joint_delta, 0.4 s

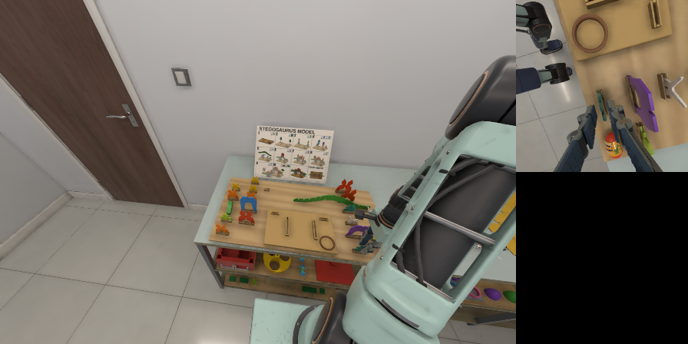R joints 30 31 -7 126 8 24 -133, 342 -229 75, 0 -1 -100, 100 -2 0, 22. Torso joints 353. Base. Camera 2 145 735, 73 9 -68, 12 -99 0

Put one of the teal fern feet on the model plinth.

R507498506504504493494478 B500500500
